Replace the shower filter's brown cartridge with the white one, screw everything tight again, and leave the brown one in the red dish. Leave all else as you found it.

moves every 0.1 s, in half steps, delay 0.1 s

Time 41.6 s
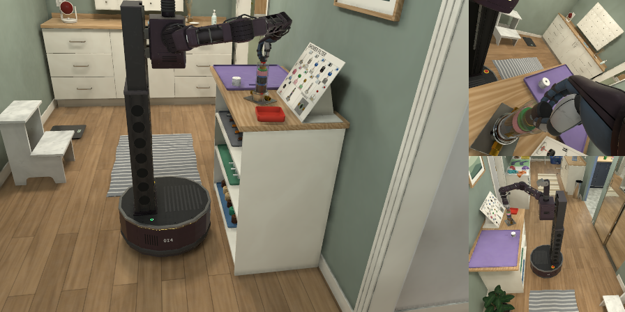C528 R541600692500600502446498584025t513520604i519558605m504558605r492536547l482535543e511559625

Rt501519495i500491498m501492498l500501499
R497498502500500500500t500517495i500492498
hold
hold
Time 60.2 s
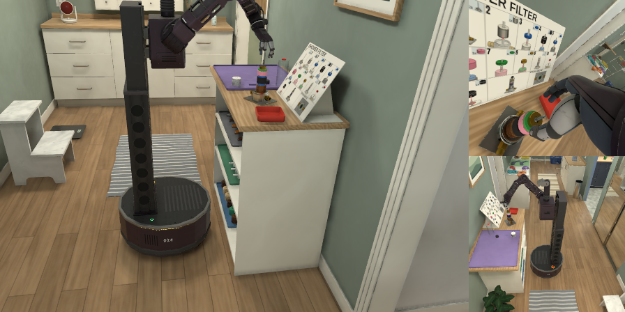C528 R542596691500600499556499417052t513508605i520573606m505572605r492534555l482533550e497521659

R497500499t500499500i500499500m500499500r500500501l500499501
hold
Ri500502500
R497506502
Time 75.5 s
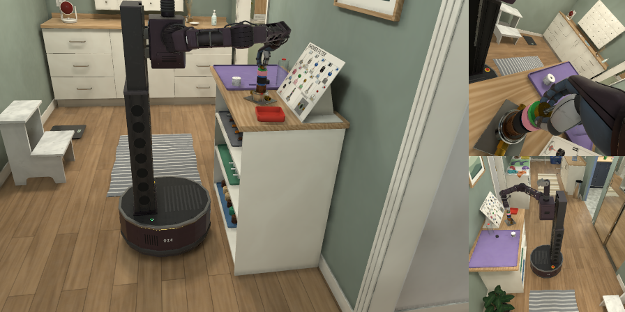C528 R540609692499600501447499584022t512523604i520556605m504559605r492536547l482535543e512564624

Rt499513496i499495498m501491497
Rt500514496i499494498
Rt500509498i499496499m500494498
R497498504500502500500t500502500i500499500m499499500
R497498504500522500500t500499500i500502500m499502500
R499500503499566498500t500497500i500504500m500504500e471478452
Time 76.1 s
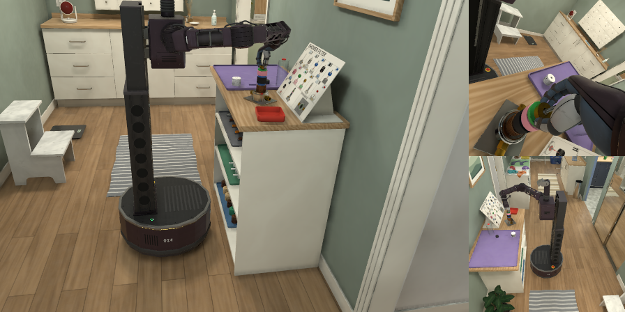C528 R540609692499600501451499587025t512521604i520557605m504560605r492536547l482535543e512564623

R497500502499604498500t500492500i500508501m500508500r500499501l500499501
R494498501502614499500t500492500i500508501r500498503l500500502
R495498503502610499500t500494500m500503500r500499505l500499503
R498498505502602499500t500498500i500501500l501498504e466436485
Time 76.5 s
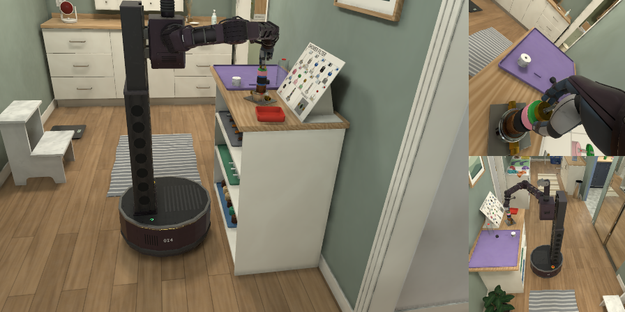C528 R541609692501600500522500598041t512513604i520566606m505567605r492534550l481535544e503556613

R497498506502594499500m501499500r500500502l501498504
R496498505501592502500r500500502l500500503e489458509
R497498504500596500500l500500502e510504510
R503498501500604500500r500500502
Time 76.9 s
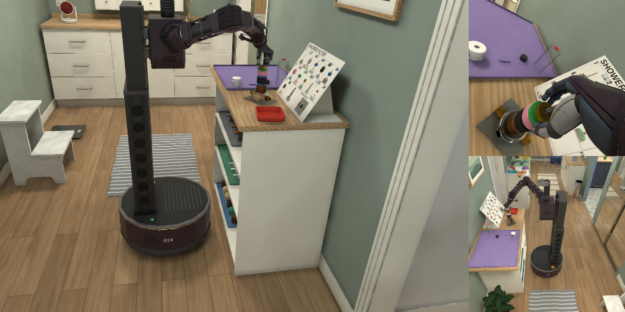C528 R541609692500600499576500565040t512513604i520566605m505566605r492534553l482533549e501549614

R504498503501612497500r500500502
R501498506499622498500l500500501e528454592
R499500507499628498500e515416629
R500500504497630499500t500501500i500498500m500499500r500500501e493392660
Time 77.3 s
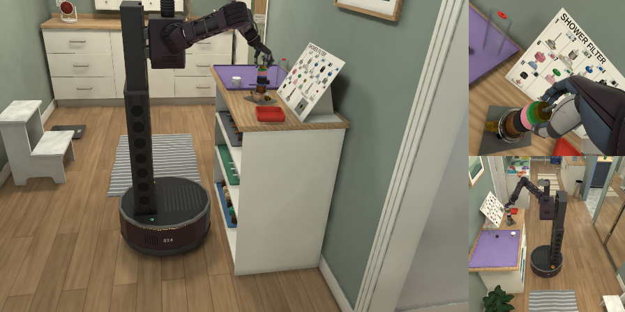C528 R542610691500600500600500490040t512513604i520565605m506566605r492534555l482533550e506541630

R502496499497632499500t500505500i500495500m500490500e474400670
R503494496497634499500t500506500i500494500m500489500e482448648
R500496500499602498500t500509500i500492500m500492500
Rt501515497i499492498m499496498r500500499l501500499
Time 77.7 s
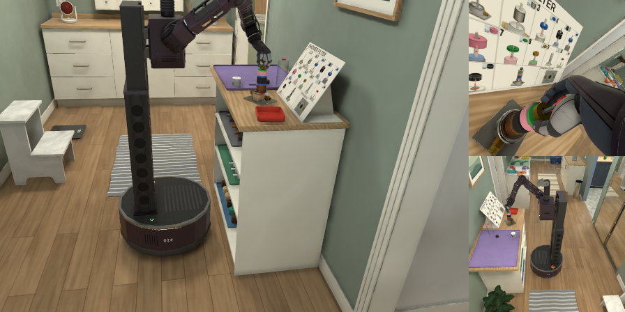C528 R542609690501600499556499417027t512519605i520558606m506558606r492534555l482533550e503529657

Rt503530489i498485495m499488494r500500497l501500498
Rt506543476i497479491m499479489
R497498502498468501500t505536482i498484494m499483492l500500498
R496498500498420501500t505538479i498481493m499481491r500500498l500500498
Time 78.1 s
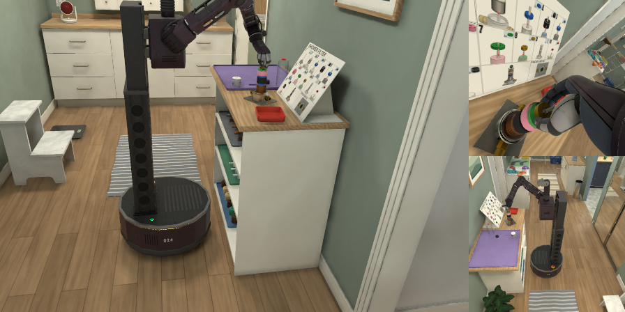C528 R542609690500600499560499420022t513523604i519556604m506558604r492534553l482533548e503529658

R496498500500384500500t504536481i498482493m499482491r500500498e484488410
R496498500501372502500t502528487i499486495m501486493r500500498l501501498e497524371
R494498501501370502500t500526489i499487496m500487494r500500498e512578337
R496498500502370499500t500523491i499488497m500489496r500500498l500500498e507602336
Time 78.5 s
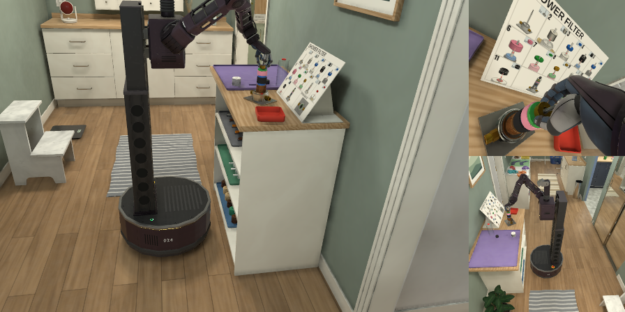C528 R542609691500600499600500491022t513523603i520557605m505559604r492534550l483534546e503534634

R496498497502378499500t500521492m500487495r500500498l500500498
R497498499499390498500t500520493i498490497m500489496r500500498
R497498499500398500500t499518494m500489496r499501498
R497498499503404501500t500519493l500501499e489528465
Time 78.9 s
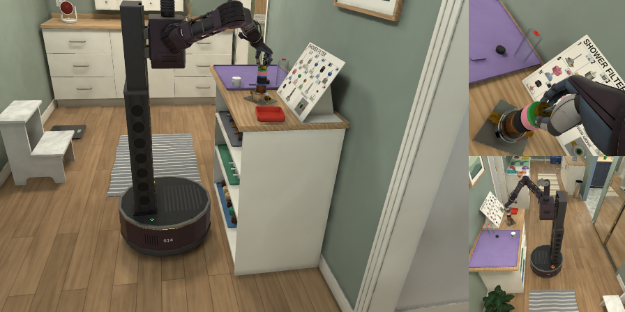C528 R542609692501600499577500564023t513523604i520557605m505559604r492534548l482534544e501546615

R499498498503408501500t500521493i499489497m500488496
R499498498502410499500t501522492r500501499
R499498498500404500500t501524491i499488496m500487495
R499498498501398502500
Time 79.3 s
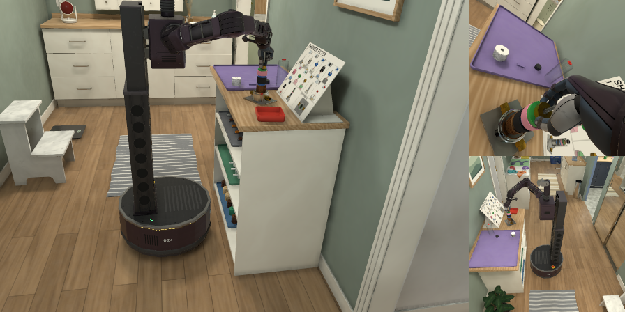C528 R541609692502600500523500597022t513523604i520557605m505559605r492535547l482535543e503555612

R500498500499386503500t501527489i498483495m499482493r500501500e542544546
R498498501501380502500t501525491i498485496m499483494
R498498501501408502500t500511497i499493499m500492498
Rt500499500i499501500m501501500r500499500
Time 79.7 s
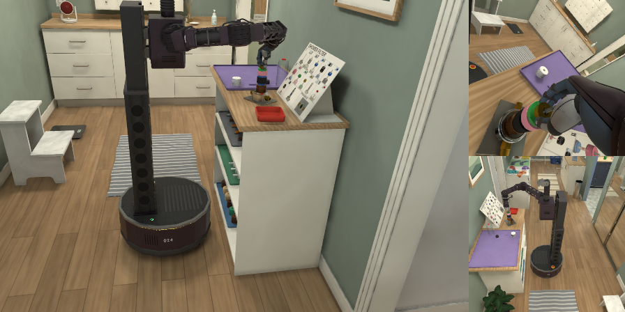C528 R540609692501600501451499587022t512522604i521556605m505558605r492536547l482535543e511563623

R497498502498526501500t500498500i500504500m501503500e492492486
R497500502498584501500t500496500i500505500m500505500
R497498502500612500500t500492500i500508500m500508500r500500501l500499502e455464436
R497498504502616499500i499509500m500508500r500499503l500498504
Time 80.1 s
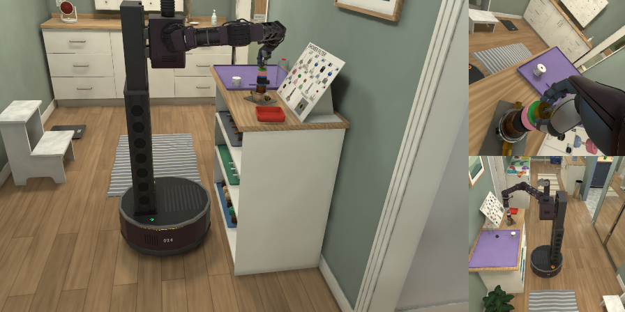C528 R541609692501600500490500600032t512518604i521562605m506564605r492535547l482535543e506560616

R497496506503608501500i499507500m500505500r500499506l500499503e460436474
R497498506503596501500i499501500m500499500
R496498505500590500500m500497500l500500501e481446506
R496498505500590500500r500500502l500500501e498484508
